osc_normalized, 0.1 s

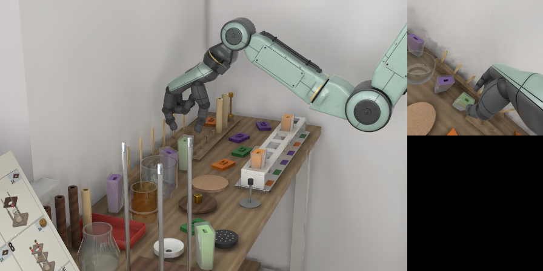R 446 489 115, 0 -1 -100, 55 83 -1, 25, tips 20 26 148, 20 87 150, 8 52 89, -13 48 80. Base. Camera -1054 955 681, 88 -30 -35, -32 -95 1

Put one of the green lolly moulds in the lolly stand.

[0.003, -0.002, -0.067, 0.000, 0.000, 0.000, 0.57, 0.000, 0.000, 0.000, 0.000, 0.000, 0.000, 0.000, 0.000, 0.000, 0.000, 0.000, 0.000, 0.000, 0.000, 0.000]
